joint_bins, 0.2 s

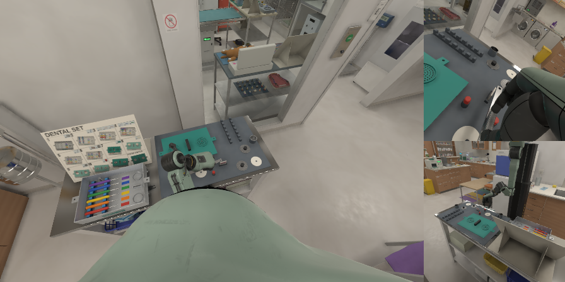R joints -19 -4 125 -42 -111 75, 463 -8 960, 11 0 -99, 28 -96 3, 18, tips 20 30 148, 20 82 150, 8 52 77, -13 50 69. Torso joints 730. Base. Camera 102 -8 1699, 57 -6 -82, -11 -99 0

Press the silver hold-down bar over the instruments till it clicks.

115 140 114 130 134 121 8 127 127 129 128 129 129 128 129 128 127 130 128 128 128 128 128
